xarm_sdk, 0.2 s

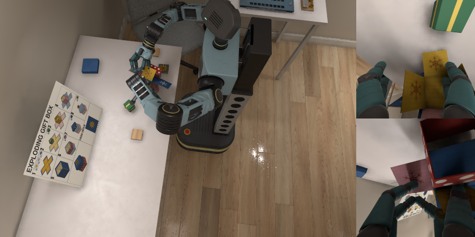R 451 49 919, 40 64 -65, -86 52 -1, 65, tips 18 -3 128, 19 79 126, -19 6 129, -19 -7 129. L 373 160 867, -13 -22 -97, 86 -52 0, 112, tips 19 66 131, 19 -66 131, -19 -66 131, -19 65 132. Base. Camera 171 764 2118, 2 -37 -93, -99 -12 2
right.set_servo_cartesian([450.6, 48.5, 918.8, -179.2, 49.1, -120.5])
right.set_gripper_position(494)
right.move_thumb(18.2, -2.6, 128.5)
right.move_index(18.6, 78.5, 126.1)
right.move_middle(-18.6, 5.8, 129.0)
right.move_ring(-18.6, -6.7, 129.0)
left.set_servo_cartesian([373.3, 160.1, 866.8, 179.8, 14.8, 58.7])
left.set_gripper_position(850)
left.move_thumb(18.6, 66.3, 131.0)
left.move_index(18.6, -65.8, 130.8)
left.move_middle(-18.6, -65.9, 130.9)
left.move_ring(-18.6, 65.4, 131.7)
base.move(0.0, 0.0, 0.0)

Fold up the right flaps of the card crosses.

right.set_servo_cartesian([447.0, 42.9, 918.3, -179.0, 49.0, -121.1])
right.set_gripper_position(484)
right.move_thumb(18.0, -3.3, 128.8)
right.move_index(18.6, 77.2, 127.3)
right.move_middle(-18.6, 0.9, 126.9)
right.move_ring(-18.6, -1.6, 127.2)
left.set_servo_cartesian([374.7, 160.0, 874.9, 180.0, 14.3, 58.4])
left.move_thumb(18.0, 66.1, 131.3)
left.move_ring(-18.6, 66.6, 130.6)
base.move(-0.1, -0.1, 0.0)
